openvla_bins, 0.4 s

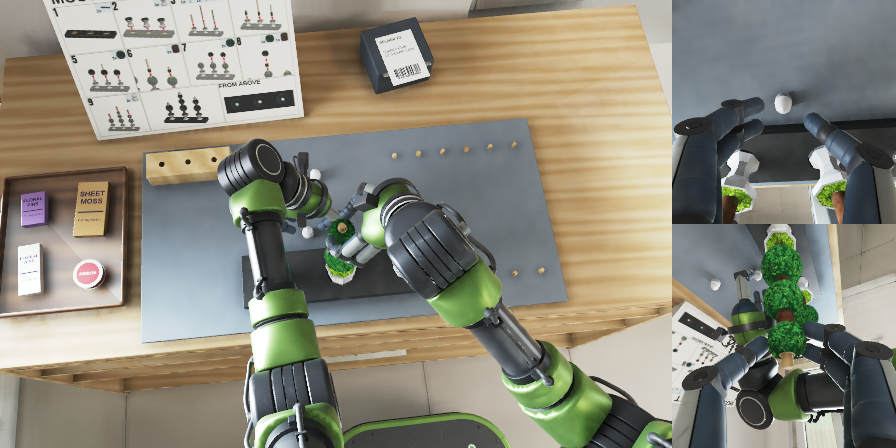R 12 6 856, -49 17 86, -23 92 -32, 30, tips 0 -23 146, 12 25 147, -12 23 147. L -52 0 1075, 0 33 94, 100 6 -2, 38, tips 0 28 145, 12 -27 147, -12 -27 146. Camera 1082, -1 -33 -94

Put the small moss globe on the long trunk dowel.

128 128 128 128 128 128 82 128 120 128 128 135 128 128 135 129 128 128 128 128 128 128 78 128 128 128 128 128 128 128 128 128
